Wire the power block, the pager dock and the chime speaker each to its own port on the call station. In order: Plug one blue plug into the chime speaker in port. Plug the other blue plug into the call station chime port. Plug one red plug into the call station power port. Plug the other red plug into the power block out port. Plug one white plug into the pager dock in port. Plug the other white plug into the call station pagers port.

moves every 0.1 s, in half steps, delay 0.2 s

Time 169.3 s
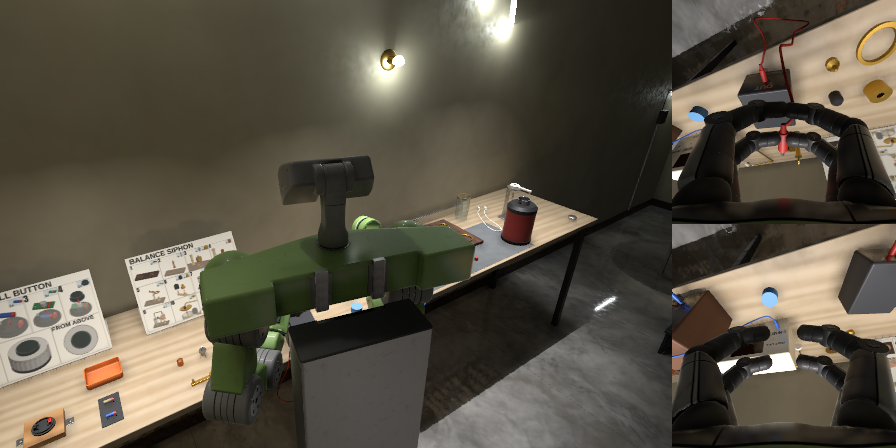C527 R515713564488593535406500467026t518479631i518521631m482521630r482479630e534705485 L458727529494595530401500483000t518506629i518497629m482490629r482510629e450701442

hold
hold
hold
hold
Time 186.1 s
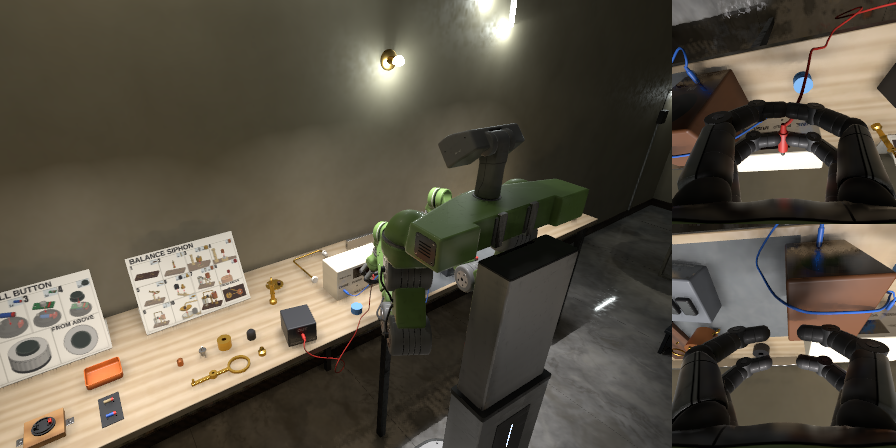C527 R585712623482593532414500449026t518479631i518521631m482521630r482479630e619705549 L535727578489595529407500464000t518506629i518497629m482490629r482510629e544701490

B501490503
B501493502
B502497501
B509500500
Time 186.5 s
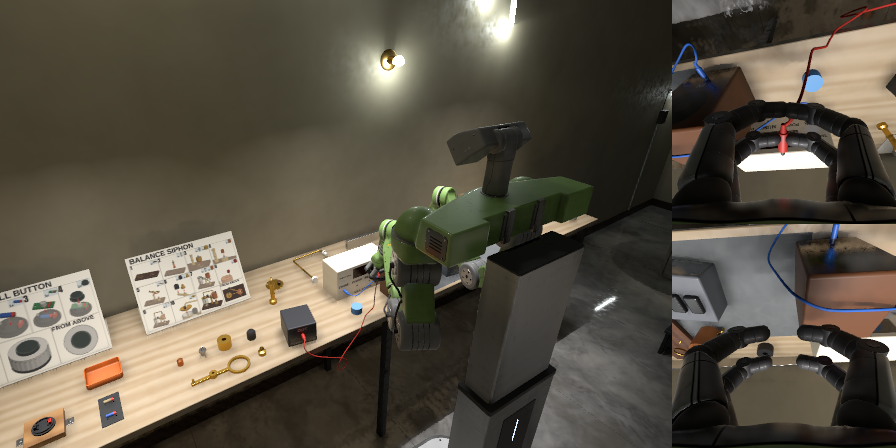C527 R589713627481593531415500448026t518479631i518521631m482521630r482479630e623705553 L540727581488595529407499463000t518506629i518497629m482490629r482510629e549701494

B520501500
B528500500
B528500500
B519500500
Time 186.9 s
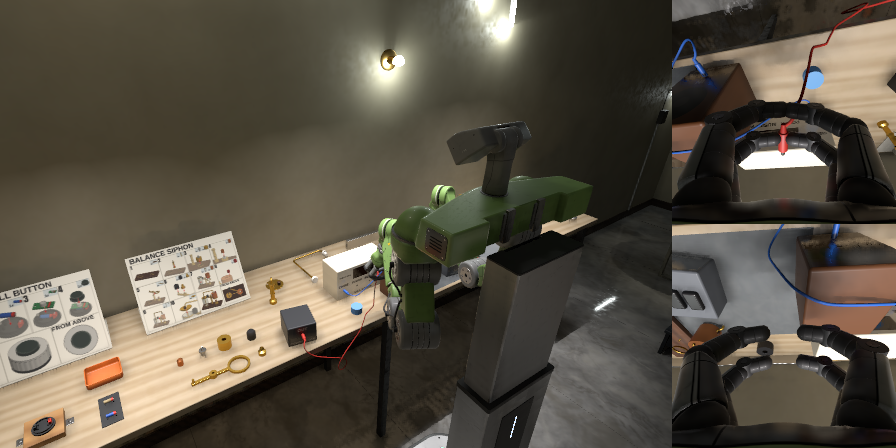C527 R587712630481593532415500448026t518479631i518521631m482521630r482479630e619705559 L538726584488595529407499463000t518506629i518497629m482490629r482510629e546701500

hold
hold
hold
hold
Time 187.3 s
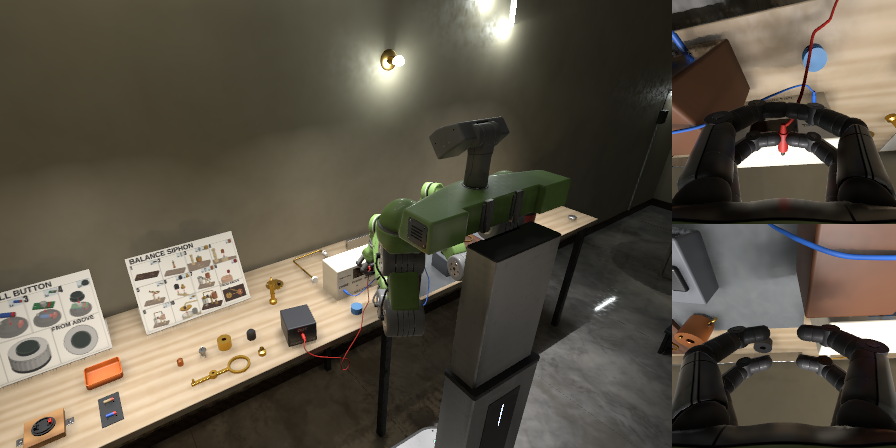C527 R581714639481593531415500448026t518479631i518521631m482521630r482479630e617705563 L533728593489595528407500463000t518506629i518497629m482490629r482510629e543701503

hold
hold
hold
hold
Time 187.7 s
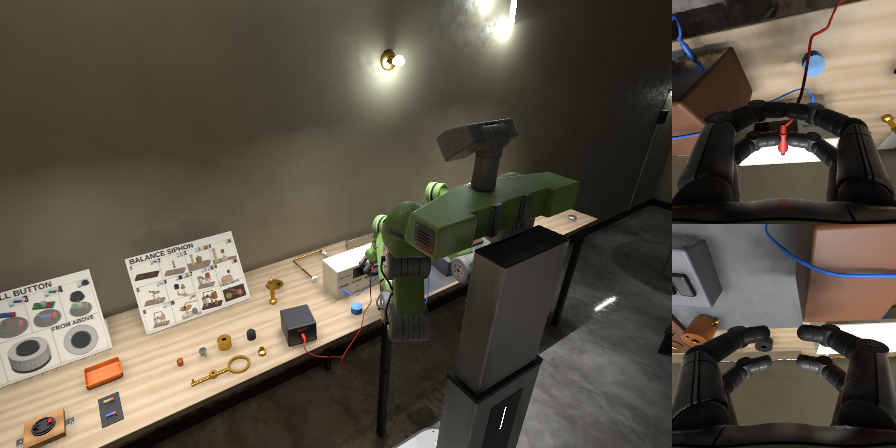C527 R583712636481593532415500448026t518479631i518521631m482521630r482479630e617705563 L534727590488595529407499463000t518506629i518497629m482490629r482510629e543701504

hold
hold
L501498496
hold
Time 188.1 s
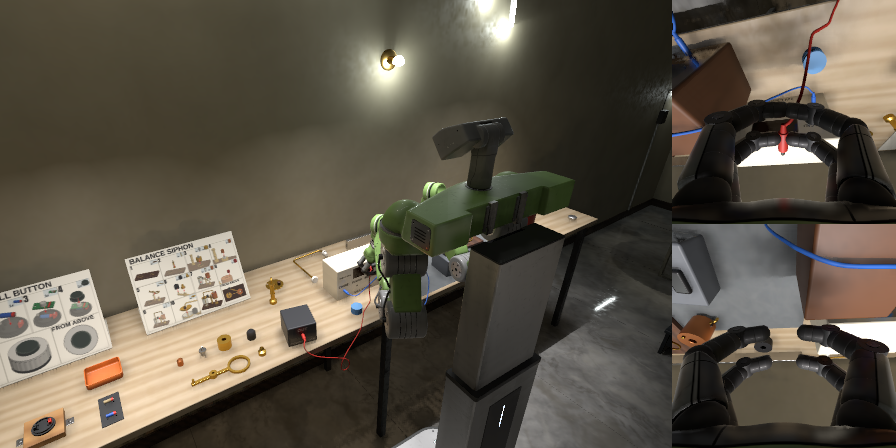C527 R583712637481593532415500448026t518479631i518521631m482521630r482479630e617705563 L534727591488595529407500463000t518506629i518497629m482490629r482510629e543701504

hold
hold
hold
hold
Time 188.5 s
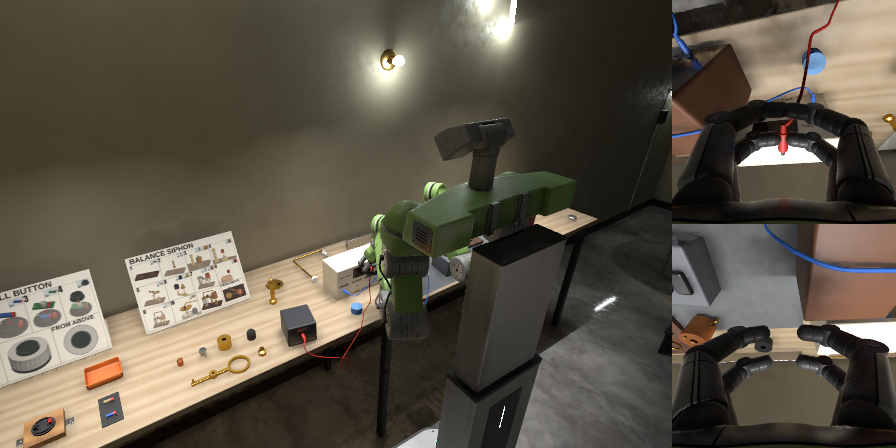C527 R583712637481593532415500448026t518479631i518521631m482521630r482479630e617705563 L534727591488595529407500463000t518506629i518497629m482490629r482510629e543701504

R485500486502500501500t500505500i500497500m500497500r500503500 L484496491500498500500
R465504476503500502500t500506500i500495500m500495500r500505500e492508484 L462492484500496500500
R437508460505500504500t500505500i500495500m500495500e489510469 L432488471498494499500
R417510447509502504500t500503500i500495500m500495500r500505500e485514464 L405484460498492499500
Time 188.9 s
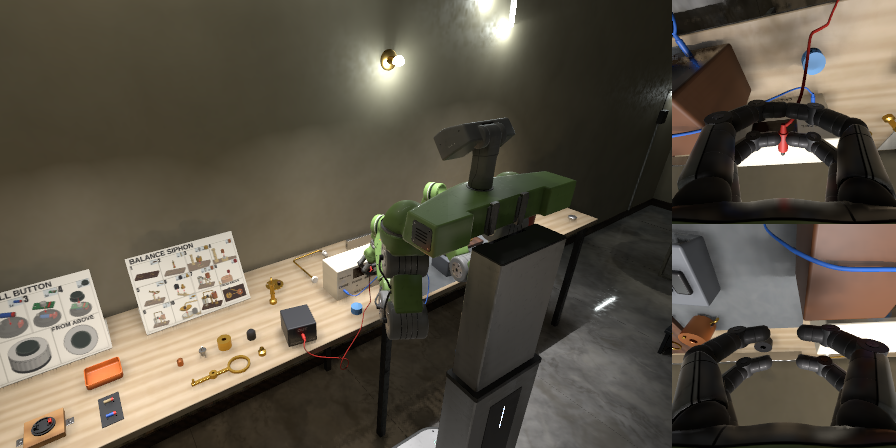C527 R582713636481593532415500448024t518480631i518520631m482520630r482479630e617705563 L533727591488595528407499462000t518506629i518497629m482490629r482510629e543701503

R422508451509502504500t500502500i500495500m500495500r500505500 L388482453498490499500
R441506463505500504500t500502500i500495500m500495500r500505500 L380482449496490499500
R468502479t500503500i500495500m500495500r500505500 L381482452496490499500
R490502490500500503500t500504500i500495500m500495500r500505500 L381482455497490500500
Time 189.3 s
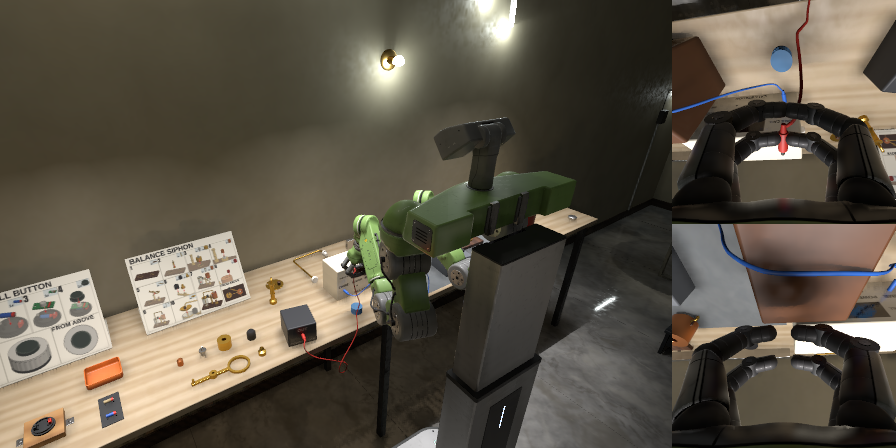C527 R567715627479591537414501449012t518486631i518514631m482514631r482485630e614708556 L514724583488596527409500457000t518506629i518497629m482490629r482510629e539700501

R500500497t500504500i500495500m500495500r500505500 L386484459497490500500
Rt500504500i500495500m500495500r500505500 L395484463497490500500
Rt500504500i500496500m500496500r500505500 L419486471497492500500
Rt500504500 L447490480499494502500
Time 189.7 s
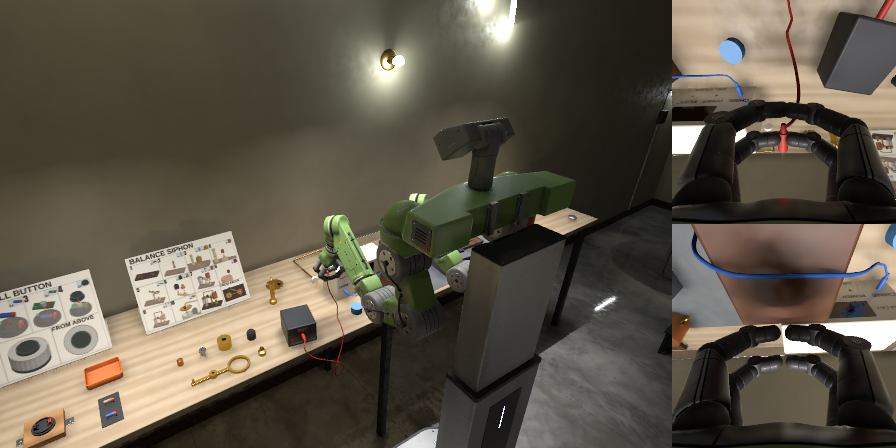C527 R562715625478590538414500449002t518490631i518508631m482508631r482491631e613709555 L489721574488596524413501451000t518506629i518497629m482490629r482510629e533697502

Rt500503498i500494497m500494497r500506497 L476494489
Rt500508494i500486491m500486491r500513491
Rt500513490i500480485m500479485r500520485
Rt500514490i500479484m500478484r500521484
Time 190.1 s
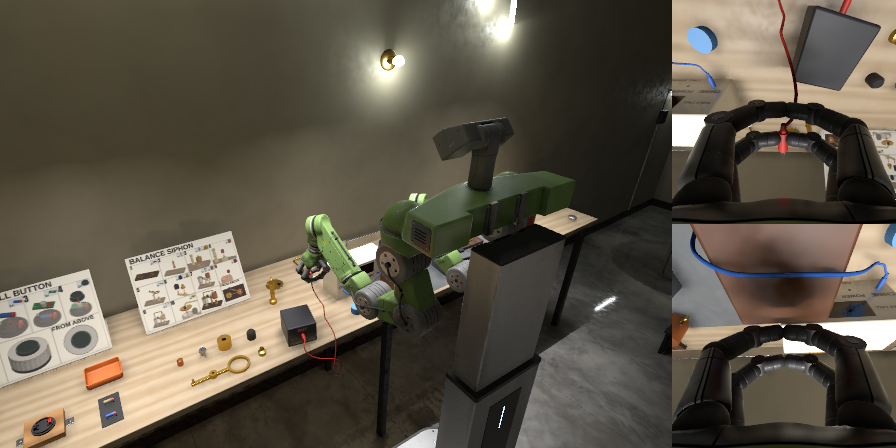C527 R562715625477590538414500449000t518493631i518506631m482506631r482494631e613709555 L476719570487597522415501448000t518506629i518497629m482490629r482510629e528695503

Rt500513490i500480485
hold
L500498500
R500498500 L502498501
